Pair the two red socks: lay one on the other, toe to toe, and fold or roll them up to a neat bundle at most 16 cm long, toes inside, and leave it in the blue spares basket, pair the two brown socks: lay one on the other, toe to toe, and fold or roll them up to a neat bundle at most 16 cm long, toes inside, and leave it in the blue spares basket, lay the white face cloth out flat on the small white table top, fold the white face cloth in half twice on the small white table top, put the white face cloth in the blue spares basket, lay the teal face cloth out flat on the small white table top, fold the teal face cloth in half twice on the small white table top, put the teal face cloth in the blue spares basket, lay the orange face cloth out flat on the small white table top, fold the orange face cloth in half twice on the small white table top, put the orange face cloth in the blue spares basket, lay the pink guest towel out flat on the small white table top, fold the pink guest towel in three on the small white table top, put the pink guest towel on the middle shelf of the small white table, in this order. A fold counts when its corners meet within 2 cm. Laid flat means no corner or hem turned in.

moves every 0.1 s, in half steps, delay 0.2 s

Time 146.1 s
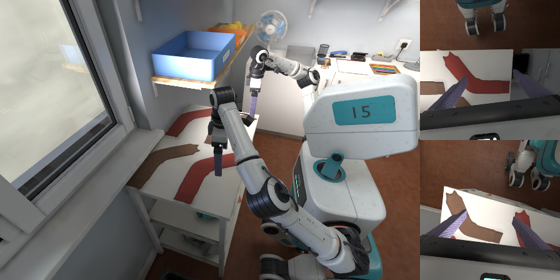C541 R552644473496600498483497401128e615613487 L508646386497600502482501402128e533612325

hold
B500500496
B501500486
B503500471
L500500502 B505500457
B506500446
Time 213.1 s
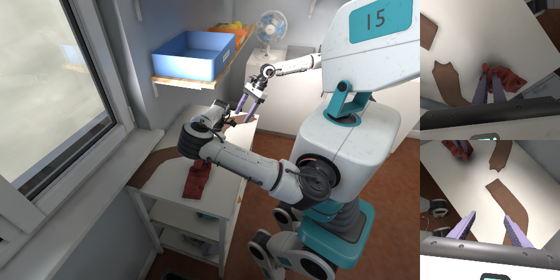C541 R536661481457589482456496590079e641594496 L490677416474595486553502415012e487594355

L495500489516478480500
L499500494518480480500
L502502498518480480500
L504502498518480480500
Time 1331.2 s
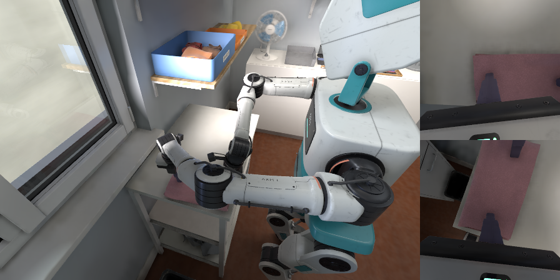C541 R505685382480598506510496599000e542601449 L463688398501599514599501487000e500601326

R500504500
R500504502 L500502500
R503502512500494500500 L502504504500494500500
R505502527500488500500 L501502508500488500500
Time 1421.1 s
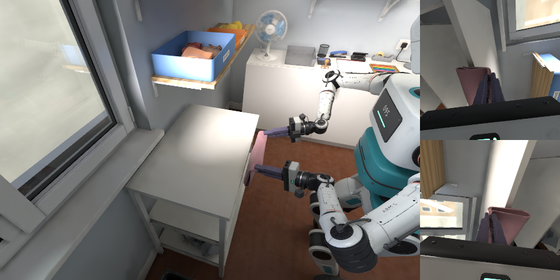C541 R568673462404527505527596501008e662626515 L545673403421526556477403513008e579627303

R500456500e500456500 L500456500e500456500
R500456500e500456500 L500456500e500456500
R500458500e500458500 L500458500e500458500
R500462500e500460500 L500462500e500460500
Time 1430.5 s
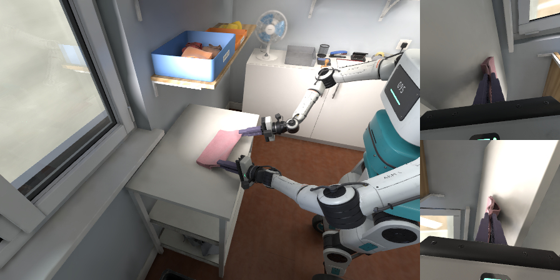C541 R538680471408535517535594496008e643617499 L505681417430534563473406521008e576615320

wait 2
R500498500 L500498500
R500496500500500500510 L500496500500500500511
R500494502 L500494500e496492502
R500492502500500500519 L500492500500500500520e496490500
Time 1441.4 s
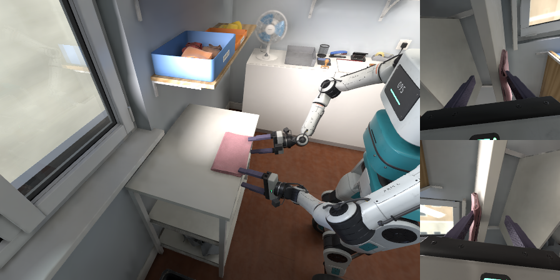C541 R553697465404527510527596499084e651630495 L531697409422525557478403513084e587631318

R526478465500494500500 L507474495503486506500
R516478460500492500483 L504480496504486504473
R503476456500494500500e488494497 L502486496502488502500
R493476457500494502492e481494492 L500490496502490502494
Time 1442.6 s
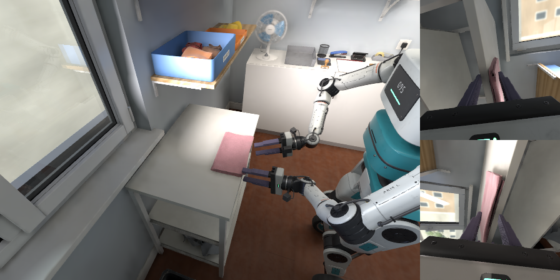C541 R555685445404527502527596502046e648628495 L533690407412519543482402506048e590634320

hold
L500500500500500500495
hold
hold
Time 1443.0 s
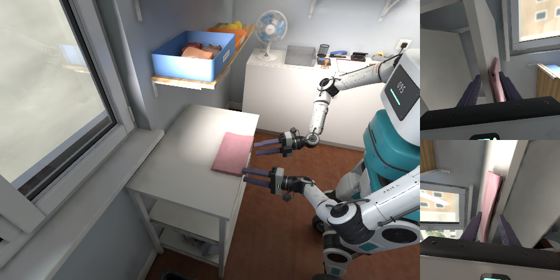C541 R555685445404527502527596502046e648628495 L533690407412519543482402506051e590634320

L502498502500500500488
L502496502500500500481
L502494502
L502492500500500500489
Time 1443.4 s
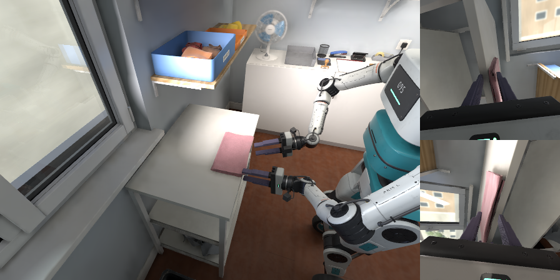C541 R555685445404527502527596502046e648628495 L534690407412519544482402506029e590634320

L502492500
L500492500500500500492
L498494500500500500492
hold
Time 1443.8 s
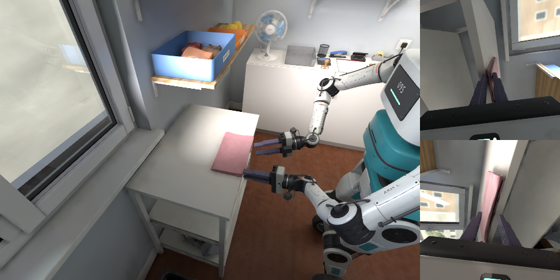C541 R555685445404527502527596502046e648628495 L534688407412519544482402506008e589634319

hold
hold
L500500500
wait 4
L502498500
hold
L500500500
hold
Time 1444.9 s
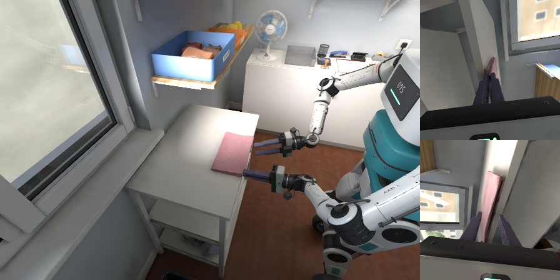C541 R555685445404527502527596502046e648628495 L534687407412519544482402506007e589633319

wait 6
L500500500500500500505
hold
L500500500500500500495
hold
L500500500500500500494
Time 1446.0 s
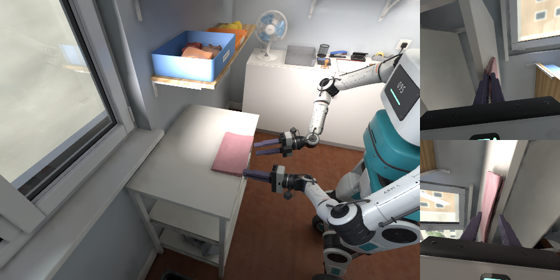C541 R555685445404527502527596502046e648628495 L534687407412519544482402506012e589633319

L500500500500500500494
L500500500500500500494
hold
hold
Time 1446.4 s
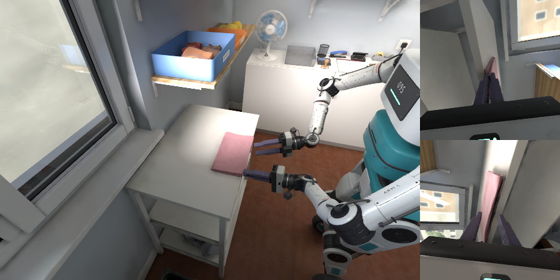C541 R555685445404527502527596502046e648628495 L534687407412519544482402506006e589633319

hold
L500500500500500500490
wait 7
R497498492 L498490502
R496494483 L498478502500502498500
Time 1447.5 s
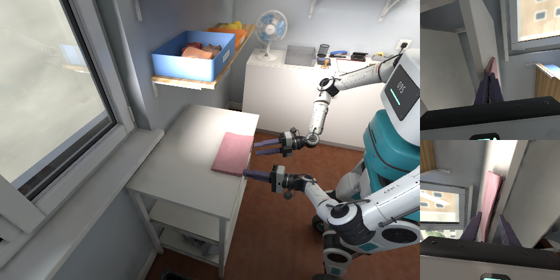C541 R555685445404527502527596502046e648628495 L534687407412519544482402506005e589633319

R491492473 L494470501498504496500e482474484
R488490464 L492464503498506496500e480468482
R488488461500498500500 L488462503498506496500e482470482
R488488459500496502504 L485462504498506496500
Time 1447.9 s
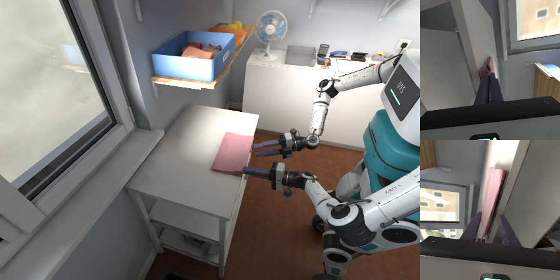C541 R553684439404527502527596502046e645629491 L533681408414521546480402508005e586629316

R486490460500494504500 L483466506498506496500
R486492462500492504500e482500480 L481470506498506498500
R487494468500492502500 L485478506498504498500
R488496477500494502505 L489486505498502498500
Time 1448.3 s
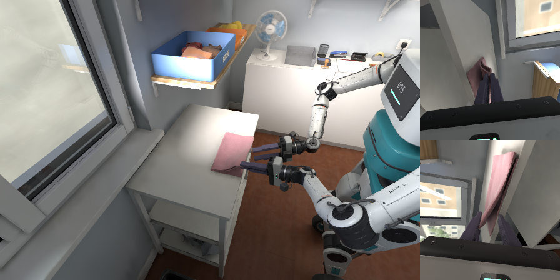C541 R550682432403526499526597502046e643630488 L530674409416524549478403509005e583624313

R495500487
R500500496500498500497 L498498500
R500500500
hold
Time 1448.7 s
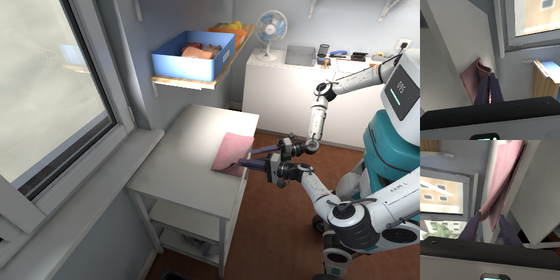C541 R548681427403524495524597503051e640629485 L528672410417525550477403511005e582621312

R500500500500500500507
hold
hold
hold
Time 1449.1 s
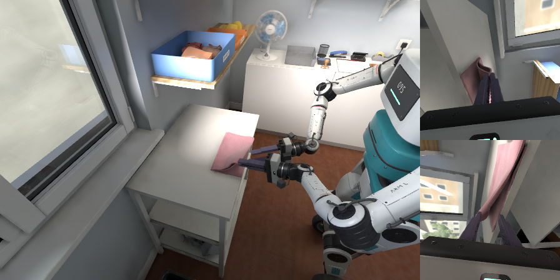C541 R548681427403524495524597503048e640629486 L528672410417525550477403511005e582621312

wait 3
R497500512500504498504
R493500525500508496500
R488498535500510496500
R482498538500510496500
R470498535500510498500
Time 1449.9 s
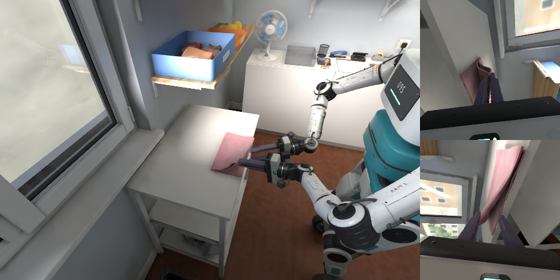C541 R547681431404526498526596503052e641629486 L528672410417525550477403511005e582621312

R467500529500508500497e487492493
R477498530500508500500
R490500535500508500496
R502502540500508500500
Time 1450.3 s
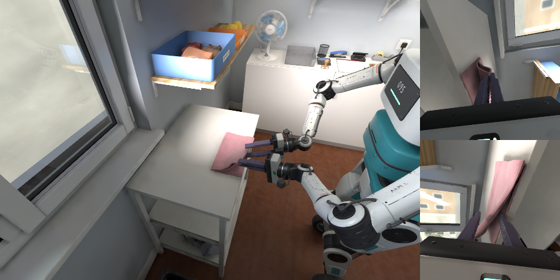C541 R542681438404527505527596501051e639627486 L528672410417525550477403511005e582621312

R509502543500506500500
R513502544500504500500
R516504542500504500497
R518502542500504500507
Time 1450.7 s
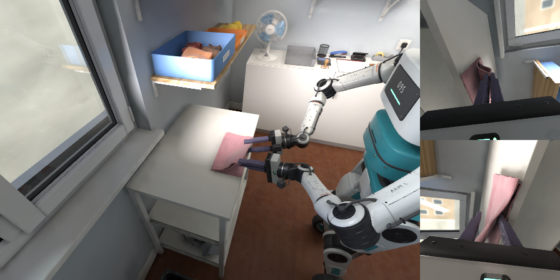C541 R543681447404527510527596499048e641627489 L528672410417525550477403511005e582621312

R518500542500504500500e515488526
R514500542
R514502540500502500500
R516502540500504500500
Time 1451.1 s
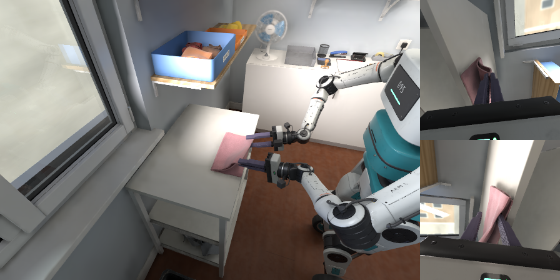C541 R546681456405528513528596499045e646625495 L528672410417525550477403511005e582621312

R516502540500504500497
R511500531
R506500523
R503500512
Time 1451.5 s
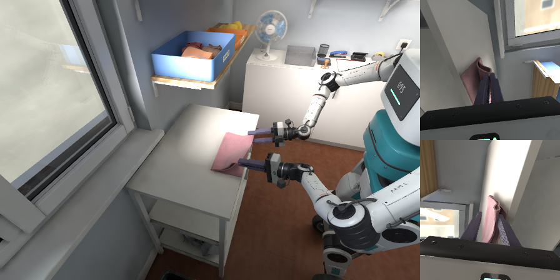C541 R550682465405528515528596498045e650623500 L528672410417525550477403511005e582621312

hold
R500500500
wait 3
R500504500500500500492
R500506498500500500483
R500508498
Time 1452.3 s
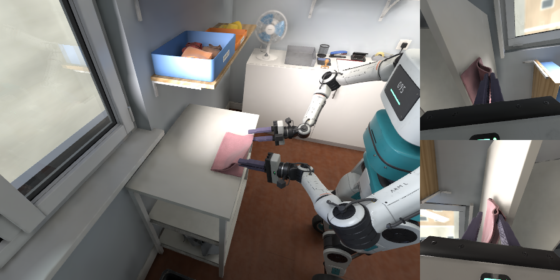C541 R550681467405528515528596498042e652623501 L528672410417525550477403511005e582621312

R500508500500500500474
R498510500
R498508500500500500488e492500495
R498506502
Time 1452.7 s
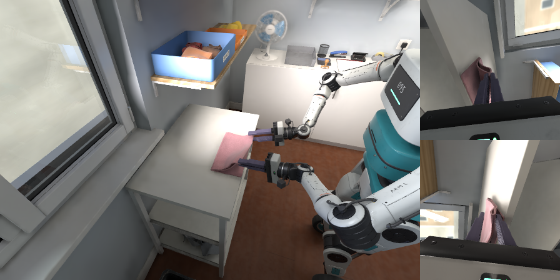C541 R550683467405528515528596498021e652624501 L528672410417525550477403511005e582621312

R498504502
hold
hold
R500500500500500500495
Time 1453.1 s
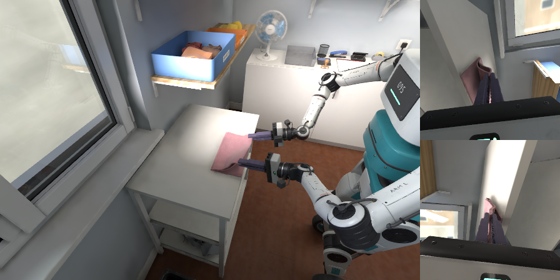C541 R550685467405527515527596498009e651624500 L528672410417525550477403511005e582621312

hold
hold
hold
R496490502 L496496502
R492476503 L492492501498500498500
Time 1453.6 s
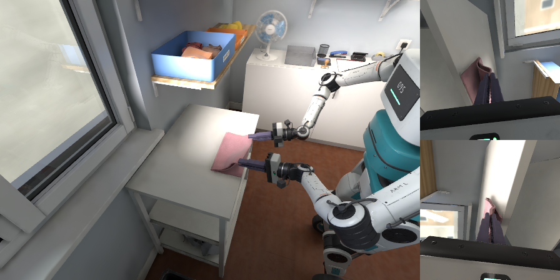C541 R550685467405527515527596498005e651624500 L528672410417525550477403511005e582621312

R485464504500500498500 L486488500
R483458506 L482484502500498498500
R479454504500500498500 L477482504498496498500
R477458504498500496500 L475478505498498496500
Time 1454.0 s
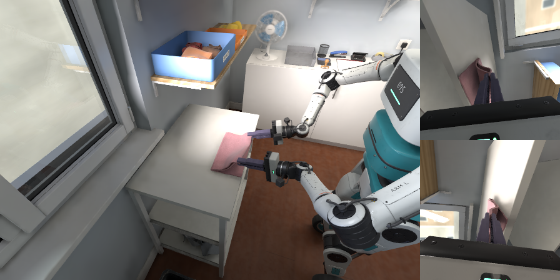C541 R548680468405528515528596498005e650621501 L526670410417526550476404511005e581620312

R471462505e483470506 L471476505498498496500
R467464507500500496500 L467474505498498496500
R465468506500500496500 L465472508498498496500
R465472506498500496500 L463472510
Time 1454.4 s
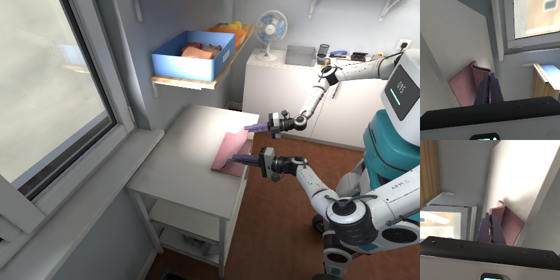C541 R543671469406530514530595497005e648616504 L520665411417528548474404512005e579617313

R463474510 L461476510498498498500e485476512
R461474512500500498500 L461480508e486478515
R459478512500500498500 L459482508498498498500e489480513
R459480510500500498500 L461484508
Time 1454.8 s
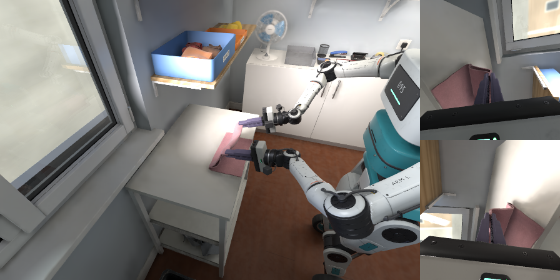C541 R535664471407533515532595497005e645611504 L512660413417531546472405512005e576612315

R467486509 L467490507498498498500
R475490505 L475492505
R488496503 L488494503500500498500
hold
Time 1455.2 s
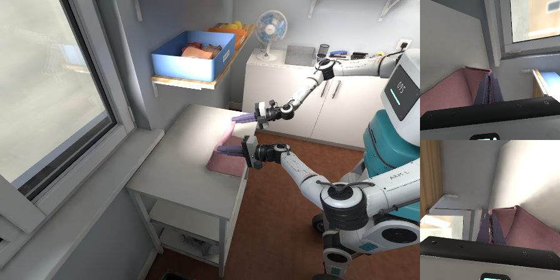C541 R526660473407534515533594497005e640608502 L504656415417532545471405513005e574609318

hold
L500500500
hold
R500500502500500498500
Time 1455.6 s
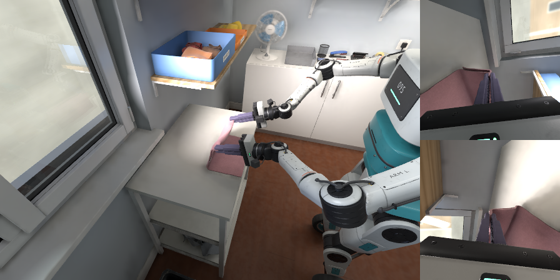C541 R525659473407534515533594497005e640608501 L502656415417532545470405513005e574609318

hold
R500500500
hold
hold
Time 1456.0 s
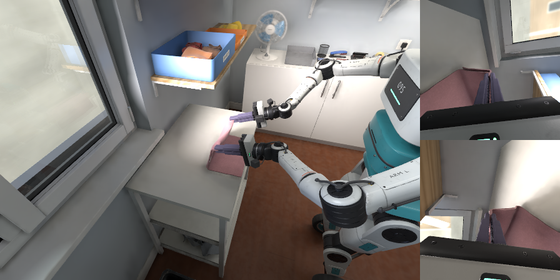C541 R525659474407534515534594497005e640607501 L502656415417532545470405513005e574609318

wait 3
R508500497 L510500497
R519502494 L521502494
R527504493 L529506491
R531506491500500498500e509496509 L533512489498500498500
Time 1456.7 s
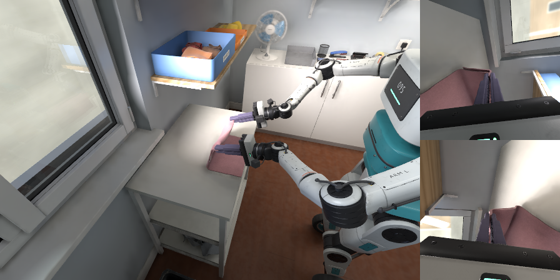C541 R525659473407534514534594497005e640607502 L503656415417532545470405513005e574609318

R533508489498500496500 L534516487
R533510489498500496500 L533518489498500496500
R533518491498500496500 L533522489498500496500
R529522491500500496500 L529524491498500496500
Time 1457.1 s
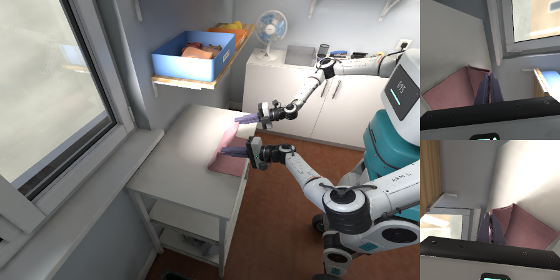C541 R532660471408535514535594496005e642607504 L510658413417533545469406513005e576610315

R527526493501500494500 L527526493497500494500e502504498
R525526493499500494500 L527530495497500494500e502504502
R525528495499500494500 L525530495497500494500e504508500
R523530494499500494500 L525532493497500494500e504510498
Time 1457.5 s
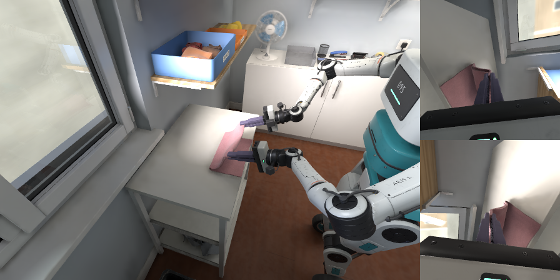C541 R539665469409538514538592496005e645609505 L517663411418537544466407515005e577612313

R519532494499500494500 L523532492497500494500e504510498
R517532496499500494500 L521532492499500494500e506512501
R513528495499500494500 L515528494498500496500e504508500
R508520497 L509522495498500496500
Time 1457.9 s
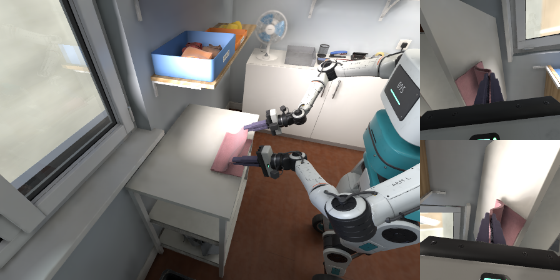C541 R544671468411543514542591495005e646611505 L522670409420541543462409517005e578614313

R504510498 L504512498
R502502500500500498500
hold
hold
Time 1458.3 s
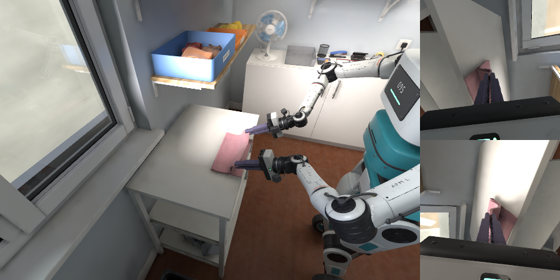C541 R546676467412545514544589494005e647613504 L524675408421544543460410517005e579616313

hold
R494492503500500502500 L492488501500500502500
R487482505502500504500 L483476504502500504500
R479474506501500506500 L477468506502500504500
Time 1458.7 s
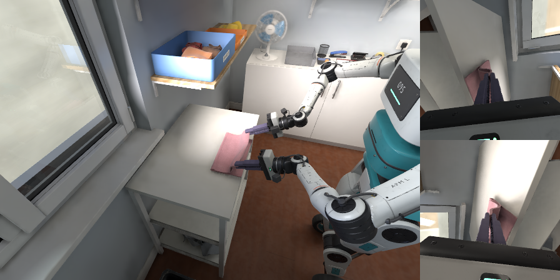C541 R546676467412545514545589495005e647612504 L524675408421544543460410518005e578616313

R475470507501500506500 L471464507503500506500
R473470507501500506500 L467466509503500506500
R473470507499500506500e488484499 L466470513502500504500
R471470509500500504500 L464468514502500504500
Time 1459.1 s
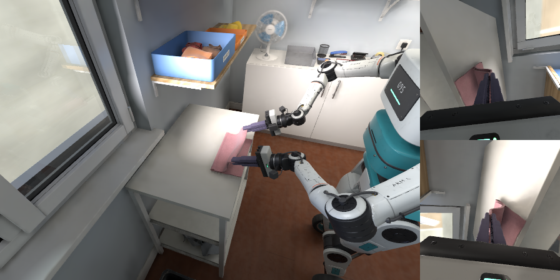C541 R542671469410542514541591495005e646611505 L520668409419540544463408516005e578614313

R471470511502500504500 L464468514502500504500
R469470511502500504500 L464470512502500504500
R465472508502500504500 L464472512e490484515
R463476510 L462476514502500502500e490484517
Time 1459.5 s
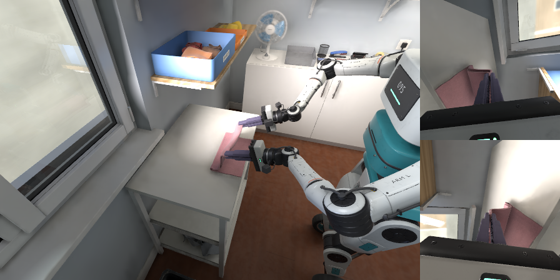C541 R535664471409538514538592496005e644608504 L512661412418536544467407515005e576611315

R461480512500500504500 L460478514502500502500e492490517
R461484512 L461484512502500502500e494494517
R463488508 L461488512502500504500e494494519
R469494509502500502500 L467492511
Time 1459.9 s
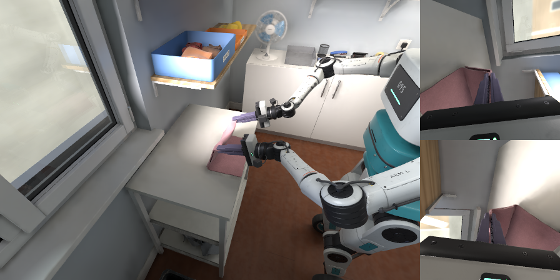C541 R527659473408536515536593496005e640606503 L504656415417534545468406514005e574608318

R475498507 L475498507
R488500503 L487498505
hold
hold
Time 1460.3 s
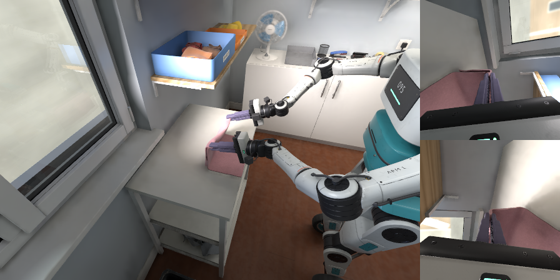C541 R520657475407534515534594497005e637606500 L496654418417533545470406513005e573607322

R500500500
hold
hold
hold
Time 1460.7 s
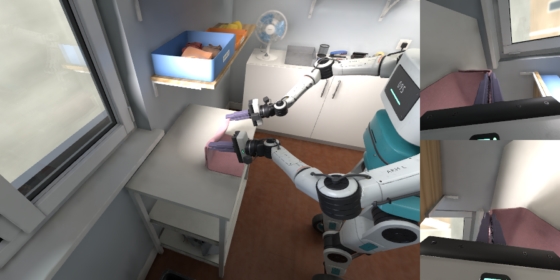C541 R520657475407534515534594497005e637606500 L496654418417533545470406513005e573607322

hold
hold
hold
R504504498 L504510498
R511510495500500498500 L511520495500500498500
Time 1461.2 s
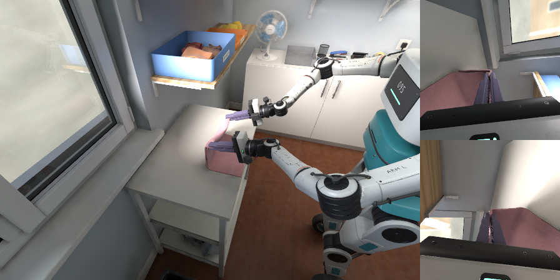C541 R520657475407534515534594497005e637606500 L496654418417533545470406513005e573607322

R519516496498500496500 L521524492498500496500
R525520495499500494500 L527526489496500496500
R527524495499500494500 L531526489496500496500
R529526493499500494500 L531526489499500494500
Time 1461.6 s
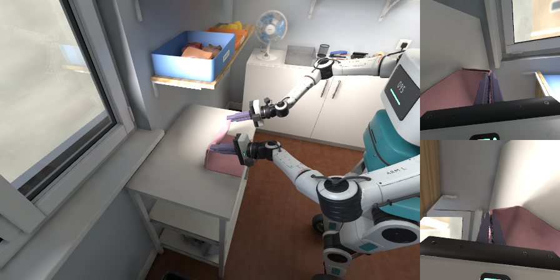C541 R522659474408536514536593496005e638606500 L498658417417534545468406513005e574609321

R529528491499500494500 L532526487499500494500
R527528489499500494500 L531526489497500494500
R527530489499500494500e504502502 L529528491497500494500
R527530491499500494500 L529530489497500494500e503502494
